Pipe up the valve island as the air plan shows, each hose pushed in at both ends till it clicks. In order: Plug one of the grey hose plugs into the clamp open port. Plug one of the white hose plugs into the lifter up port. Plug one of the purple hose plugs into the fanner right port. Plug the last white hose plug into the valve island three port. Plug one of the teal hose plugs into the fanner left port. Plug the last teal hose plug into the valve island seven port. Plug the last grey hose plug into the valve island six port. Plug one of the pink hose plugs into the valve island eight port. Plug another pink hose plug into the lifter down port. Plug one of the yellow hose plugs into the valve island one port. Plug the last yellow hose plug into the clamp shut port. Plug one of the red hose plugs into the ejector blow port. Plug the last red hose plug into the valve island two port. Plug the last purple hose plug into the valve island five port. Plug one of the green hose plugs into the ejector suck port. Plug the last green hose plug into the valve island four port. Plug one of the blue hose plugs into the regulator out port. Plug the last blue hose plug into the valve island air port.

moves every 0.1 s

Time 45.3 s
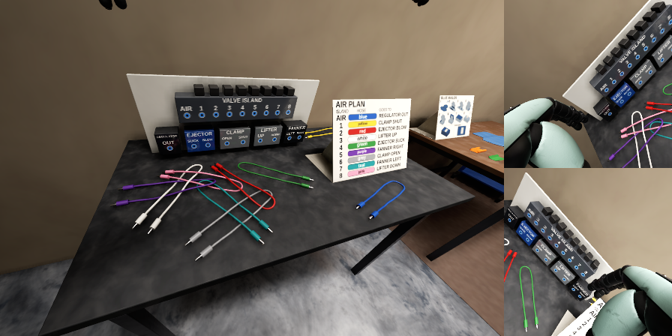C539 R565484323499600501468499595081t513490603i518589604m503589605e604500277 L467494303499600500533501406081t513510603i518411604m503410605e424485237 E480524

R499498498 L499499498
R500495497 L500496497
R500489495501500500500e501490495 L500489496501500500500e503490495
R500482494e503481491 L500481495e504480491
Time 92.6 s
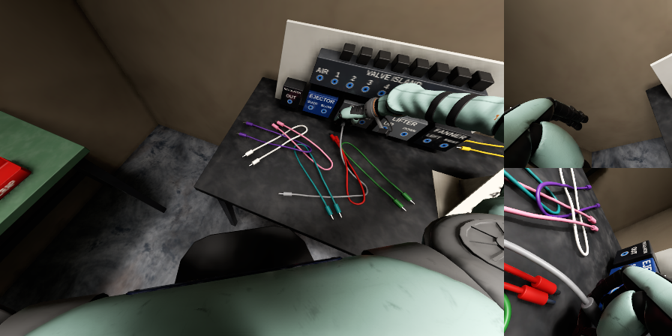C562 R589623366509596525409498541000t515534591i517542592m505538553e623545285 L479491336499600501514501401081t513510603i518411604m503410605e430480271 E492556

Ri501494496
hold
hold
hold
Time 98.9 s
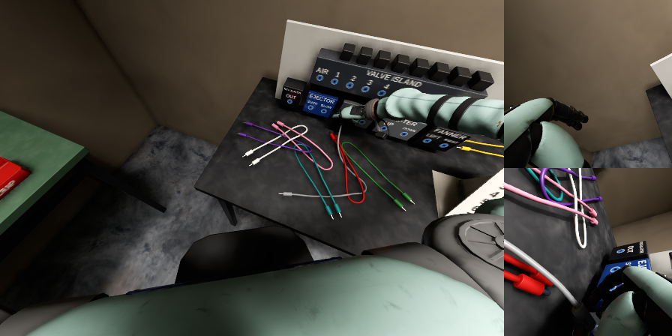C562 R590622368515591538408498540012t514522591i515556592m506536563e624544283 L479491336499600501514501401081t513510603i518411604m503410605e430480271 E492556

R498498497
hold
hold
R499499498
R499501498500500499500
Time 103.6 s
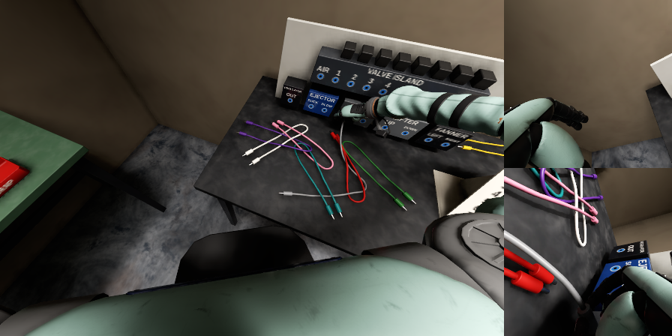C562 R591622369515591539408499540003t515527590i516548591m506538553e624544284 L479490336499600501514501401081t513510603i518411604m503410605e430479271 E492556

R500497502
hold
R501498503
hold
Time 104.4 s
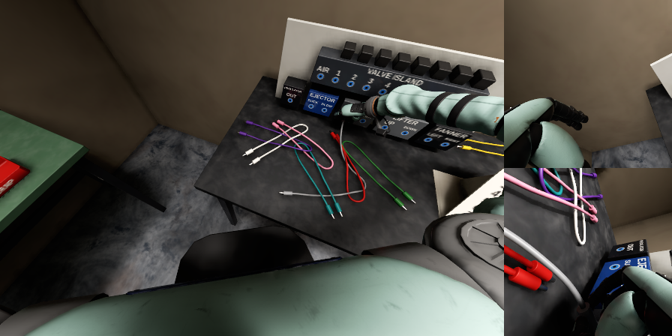C562 R591621371515591539408499539003t516527590i516548591m506538553e623545285 L479490336499600501514501401081t513510603i518411604m503410605e431480271 E492556

R502498504
hold
R501498503
hold
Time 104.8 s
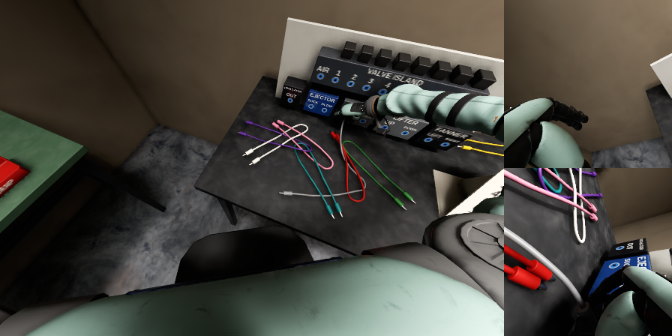C562 R591622371515591539408499539003t516527590i516548591m506538553e623545285 L479490336499600501514501401081t513510603i518411604m503410605e431480271 E492556

hold
hold
R500498500
R500498499
R499498499
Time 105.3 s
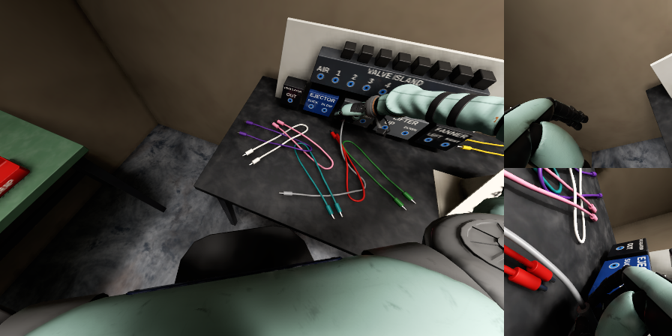C562 R591622371515591539408499540003t516527590i516548591m506538553e623545285 L479490336499600501514501401081t513510603i518411604m503410605e430479271 E492556

R499498498
R499498497
R498498497
hold
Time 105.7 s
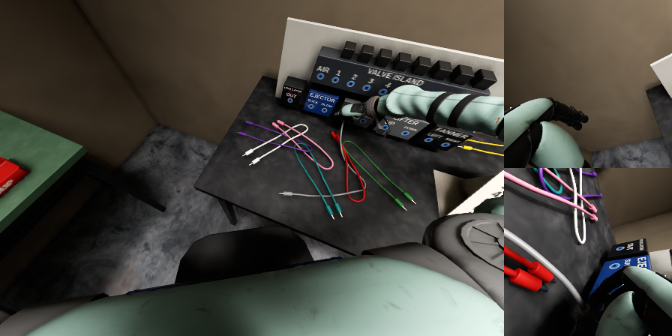C562 R591622370515591539408499540003t515527590i515548591m506538553e623544284 L479490336499600501514501401081t513510603i518411604m503410605e430479270 E492556

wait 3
R499498498
hold
hold
Rt500505498i501495497
Rt501500500i500499500
Rt500499500i500501500
R499498499t500498500i500501500
Rt500498500i500502499
Rt500497500i500502499
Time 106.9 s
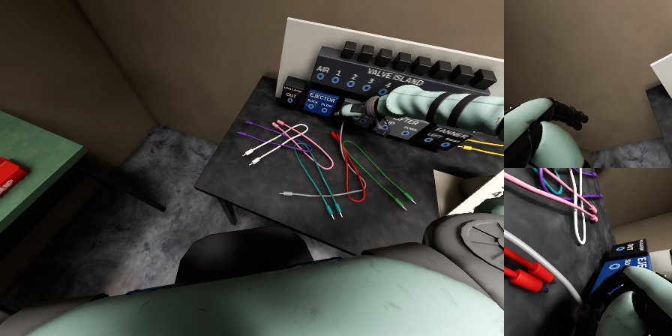C562 R591622370515591539408499540007t514525590i515550592m506538553e623544284 L479490336499600501514501401081t513510603i518411604m503410605e430479270 E492556

Rt499493501i499508499m500499503
Rt500496500i499507500m500499506
Rt500499500m500499507
hold
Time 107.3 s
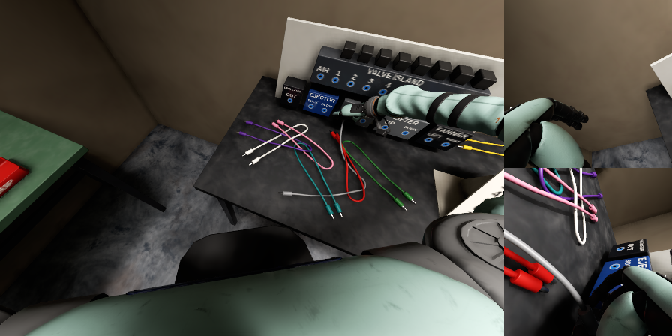C562 R591622370515591539408499540014t514520590i514557591m506536558e623544284 L479490336499600501514501401081t513510603i518411604m503410605e430479270 E492556

R498494497m500500504
R497487495
R496480491501498500500
R493474485501495500500
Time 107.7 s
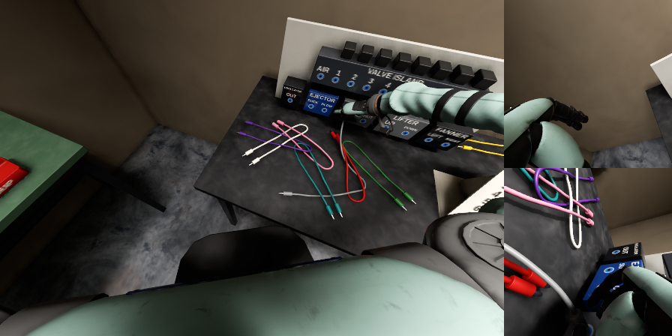C562 R590617368515591539408499539013t514521590i514558591m506536562e624541282 L479490336499600501514501401081t513510603i518411604m503410605e430479270 E492556

R490472482501493500500
R489473480501492500500
R486474479502492500500
R484476478502492499500
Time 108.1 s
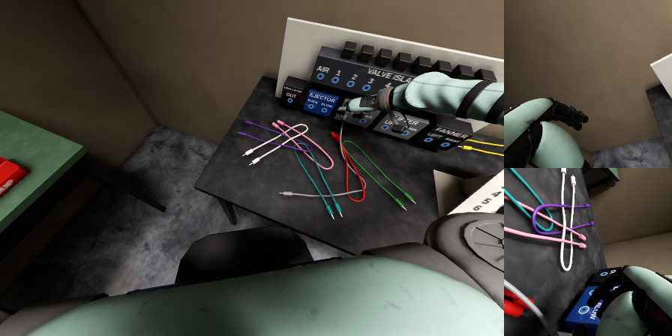C562 R585606360511589543404498528013t514521590i514558591m506536562e627534275 L479490336499600501514501401081t513510603i518411604m503410605e430479270 E492556

R484479479501492499500
R485484480500493500500
R487488482500495500500
R489491486501496500500
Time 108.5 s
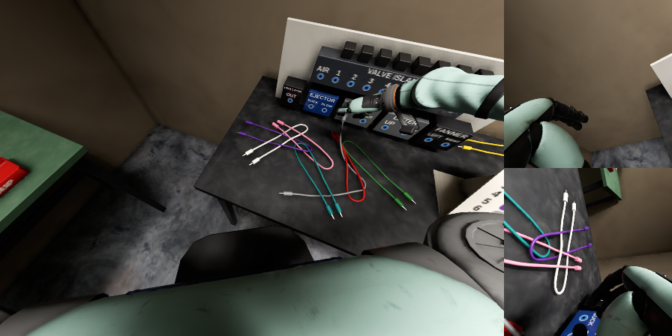C562 R579599352508589546402499519013t514521590i514558591m506536562e629529269 L479490336499600501514501401081t513510603i518411604m503410605e430479271 E492556

R492494491
hold
hold
hold
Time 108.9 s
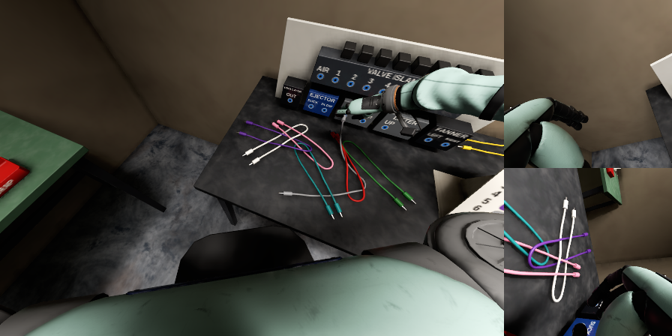C562 R578598350507588546401499517013t514521590i514558591m506536562e629528268 L479490336499600501514501401081t513510603i518411604m503410605e430479271 E492556

hold
R499498500
R500497502502501499500
R501497504503503499500
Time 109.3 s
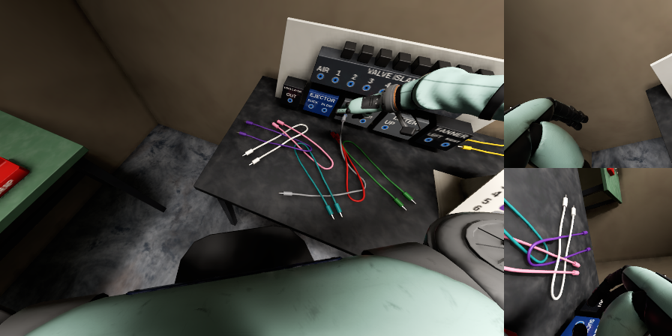C562 R578597351508588548402499518013t514521590i514558591m506536562e629528268 L479490336499600501514501401081t513510603i518411604m503410605e430479270 E492556

R501496506504504499500
R501494509506505499500
R500492511507505499500
R498490512509505500500
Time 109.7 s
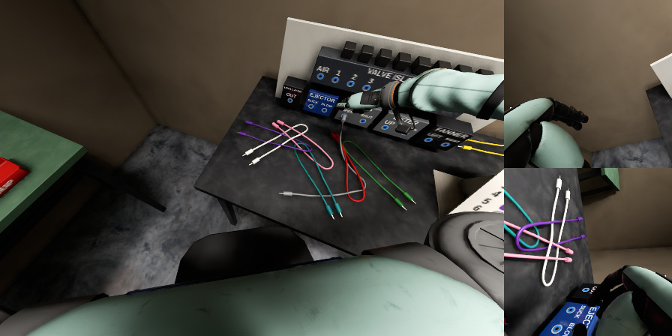C562 R579595356513583555403498525013t514521590i514558591m506536562e629528269 L479490336499600501514501401081t513510603i518411604m503410605e430479270 E492556

R496487513510505501500
R493484512511503503500
R489482511513501505500
R485481509513499507500
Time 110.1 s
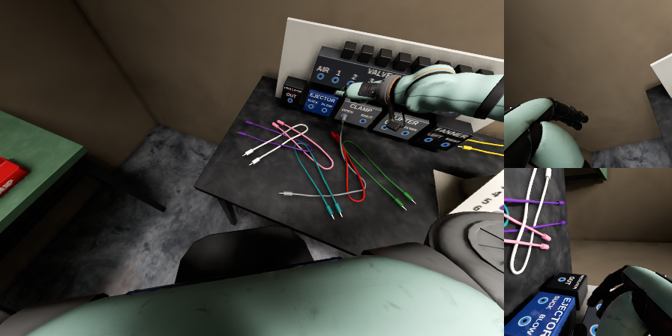C562 R575588362510573568405487527013t514521590i514558591m506536562e628529270 L479490336499600501514501401081t513510603i518411604m503410605e430479270 E492556

R481479506512496508500
R477479502510494509500
R474480496509491509500
R472483490507488508500e500503503
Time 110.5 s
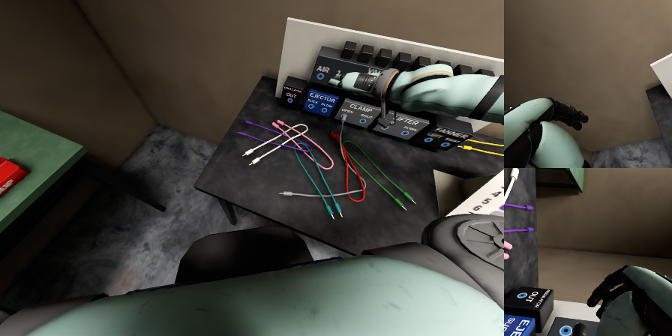C562 R564579363492563578405471514013t514521590i514558591m506536562e629531270 L479490336499600501514501401081t513510603i518411604m503410605e430480271 E492556

R471488485503485507500e500503503
R472494480500483505500e500505503
R476501477497484502500e500506503
R480504476495485499500e500504502
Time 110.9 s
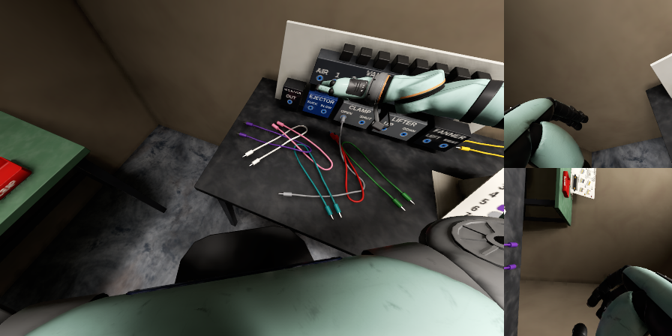C562 R552579355471563572406466492013t514521590i514558591m506536562e629534271 L479491337499600501514501401081t513510603i518411604m503410605e430480271 E492556

R485509475493486496500e500505502
R491512477492488493500e500505502
R497513480491491490500e500503502
R501514482491494489500e500505502
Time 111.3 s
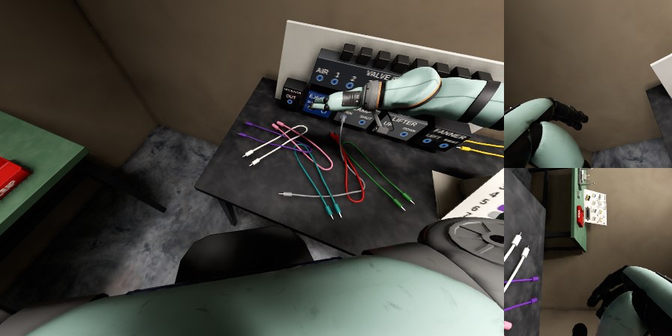C562 R549586345468575558405475480013t514521590i514558591m506536562e629535271 L479491336499600501514501401081t513510603i518411604m503410605e430480271 E492556

R505515486493497489500e500504501
R507514490494499489500e500503501
R508512493494500489500e500503502
R508509495496502490500e500502501
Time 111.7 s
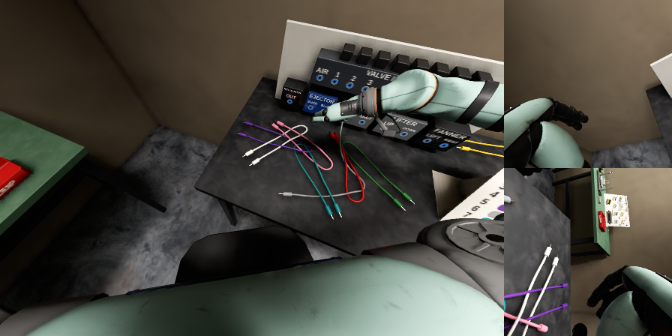C562 R553593341481584551402489481013t514521590i514558591m506536562e629536271 L479491336499600501514501401081t513510603i518411604m503410605e430480271 E492556

R508507496497503491500e500502501
R507505497498502493500e500503501
R505502499499502495500e500502501
R503501499
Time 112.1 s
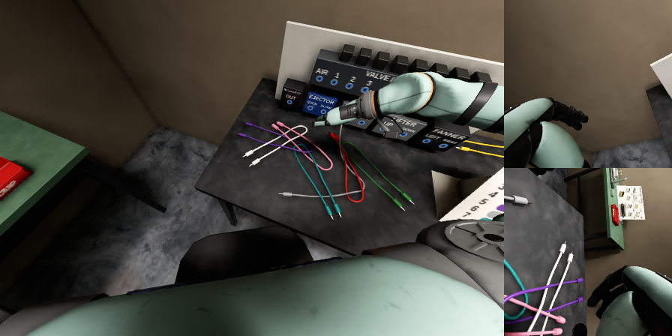C562 R556596340490587549401497485013t514521590i514558591m506536562e629537272 L479491337499600501514501401081t513510603i518411604m503410605e429480271 E492556

hold
R499499499500500499500
hold
hold
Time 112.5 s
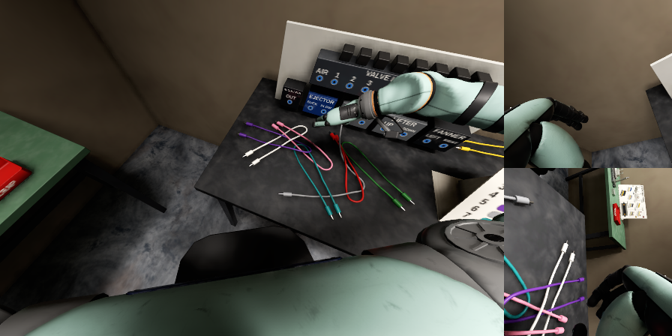C562 R556596340491587549401498485013t514521590i514558591m506536562e629537272 L479491337499600501514501401081t513510603i518411604m503410605e430480271 E492556

R495498499500496500500
R491498499500491500500
R487499500501487501500
R484500501501484501500
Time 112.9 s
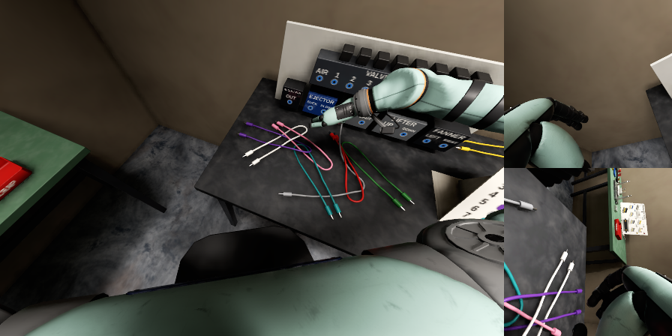C562 R552596341483586547405498469013t514521590i514558591m506536562e628541275 L479491337499600501514501401081t513510603i518411604m503410605e430480271 E492556

R482500501501483501500
R481501500501482501500
R482502500501482501500
R483502500501483501500
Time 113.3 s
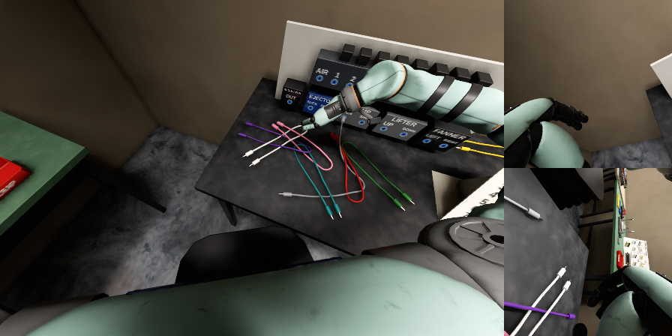C562 R543597341469585541417497444013t514521590i514558591m506536562e624548283 L479491336499600501514501401081t513510603i518411604m503410605e430480271 E492556

R483503500501483501500
R482503500501483501500
R482504500501483500500
R483505499501483500500
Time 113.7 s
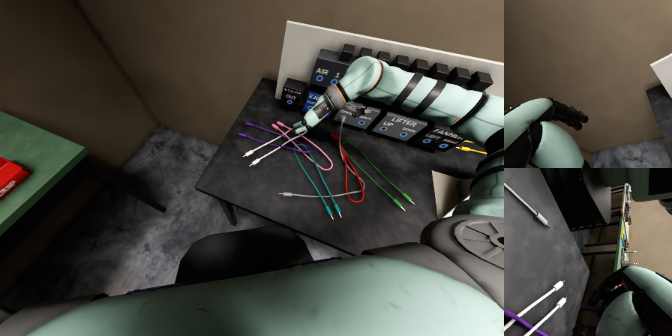C562 R535600341458585532435497424013t514521590i514558591m506536562e618554292 L479491336499600501514501401081t513510603i518411604m503410605e430480271 E492556

R483504499501483501500
R483505499501483501500
R482505499501482500500
R482506499501482500500
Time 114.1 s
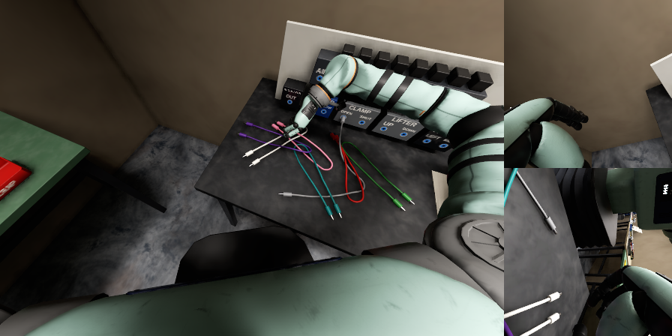C562 R527603340449584520459497409013t514521590i514558591m506536562e609557300 L479491336499600501514501401081t513510603i518411604m503410605e430480271 E492556

R482507499501483501500
R482507499501483501500
R482506499501483500500
R482506499501483500500
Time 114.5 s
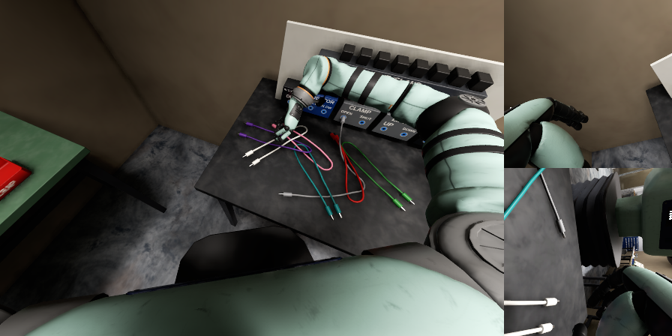C562 R519607340444583506485497401013t514521590i514558591m506536562e598559308 L479491336499600501514501401081t513510603i518411604m503410605e430480271 E492556

R483506498501483501500
R483506498501483501500
R482508498501483500500
R482509498501483499500
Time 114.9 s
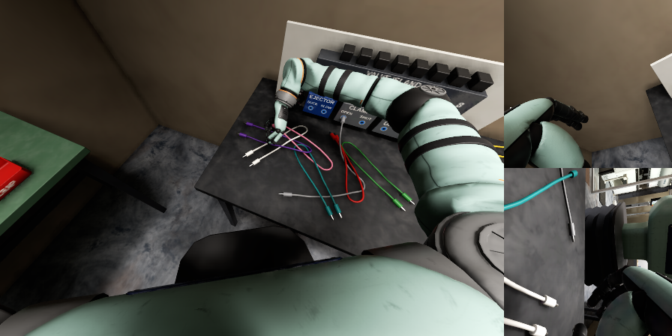C562 R512611339443582491512498401013t514521590i514558591m506536562e584559314 L479491336499600501514501401081t513510603i518411604m503410605e430480271 E492556

R483511498501483499500
R483512498501482500500
R483512497501482500500
R483513496501483499500
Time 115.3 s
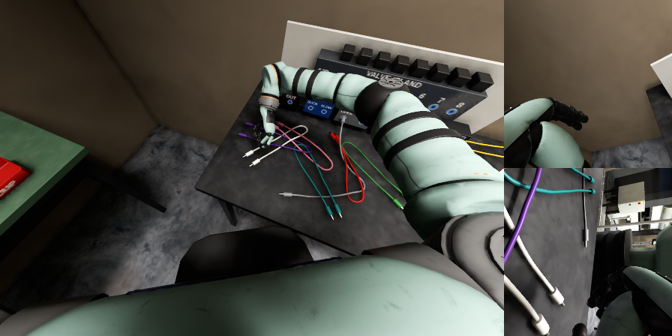C562 R505616338447582478536498407013t514521590i514558591m506536562e568558318 L479491336499600501514501401081t513510603i518411604m503410605e430480270 E492556

R484512496501485499500
R487510497501487500500
R490508497500490500500
R493505497500493500500
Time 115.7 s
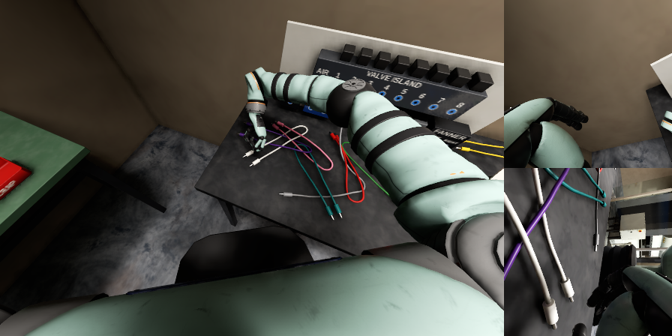C562 R499622336453582467555498416013t514521590i514558591m506536562e553559319 L479491336499600501514501401081t513510603i518411604m503410605e430480270 E492556

R497502498501496500500
hold
hold
hold
R500498498
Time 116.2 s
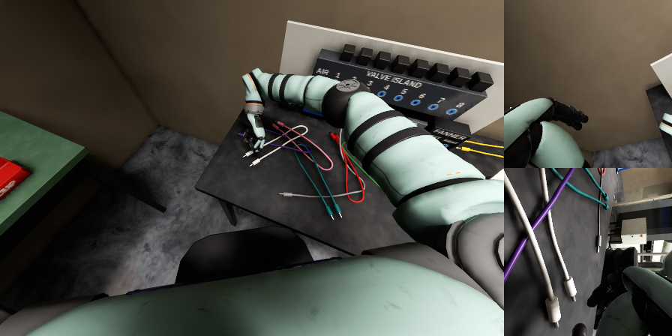C562 R499622336454582466557498418013t514521590i514558591m506536562e550559318 L479491336499600501514501401081t513510603i518411604m503410605e430480271 E492556

R500500498
R501504498500501500500
R501508498
R501511498500502500500
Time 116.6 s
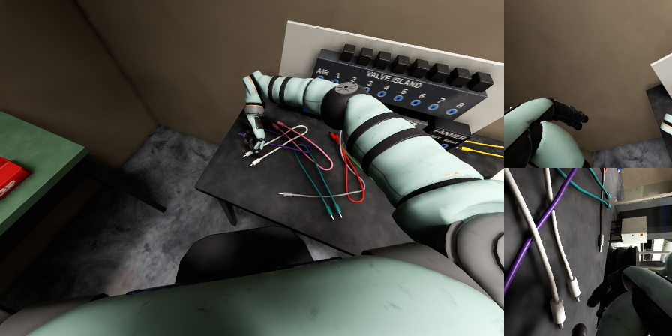C562 R499624336453582467556498417013t514521590i514558591m506536562e550560318 L479491336499600501514501401081t513510603i518411604m503410605e430480271 E492556

R501513497
R501513498
R501512498501501500500
R500508498
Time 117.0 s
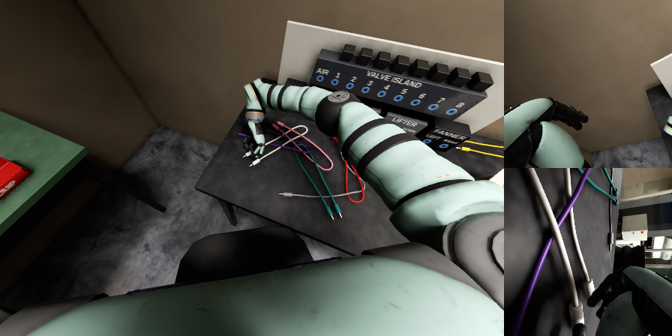C562 R499631336453582468554498416013t514521590i514558591m506536562e548564317 L479491336499600501514501401081t513510603i518411604m503410605e430480271 E492556

R500503498
hold
hold
hold
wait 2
